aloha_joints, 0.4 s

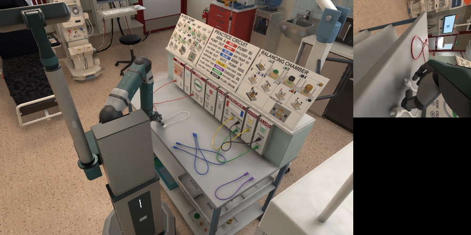R joints 57 61 125 -60 -55, 306 -411 861, -18 -63 -76, 96 -27 0, 18, tips 17 23 106, 17 68 108, 6 43 74. Torso joints 772. Base. Camera -853 194 1978, 65 -41 -64, -53 -85 0
[0.991, 1.069, 2.189, -1.039, -0.964, 0.19, 0.017, 0.023, 0.106, 0.017, 0.068, 0.108, 0.006, 0.043, 0.074, 0.772, 0.000, 0.000, 0.000]

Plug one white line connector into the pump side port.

[0.990, 1.109, 2.165, -1.055, -0.963, 0.12, 0.017, 0.029, 0.105, 0.018, 0.062, 0.106, 0.006, 0.043, 0.072, 0.772, 0.000, 0.000, 0.000]
